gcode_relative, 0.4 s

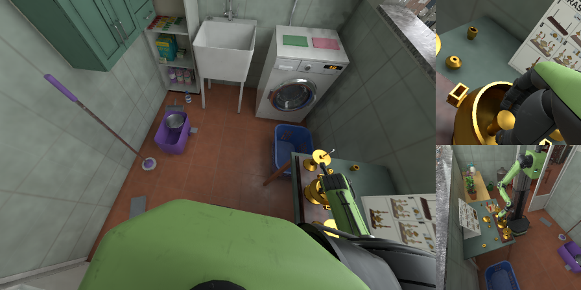R 344 -470 173, 4 1 -100, 10 -100 -1, 26, tips 13 26 124, 24 67 125, 6 66 125, -9 41 57. Base. Camera 114 12 886, 47 9 -88, 18 -98 0

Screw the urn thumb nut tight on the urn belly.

G91 G1 X-0.8 Y0.8 Z2.0 A-3.0 B1.5 C23.8 S31.4
M100 (thumb) -0.1 -0.9 0.0
M100 (index) -0.2 0.4 -0.1
M100 (middle) -0.1 2.7 -0.1
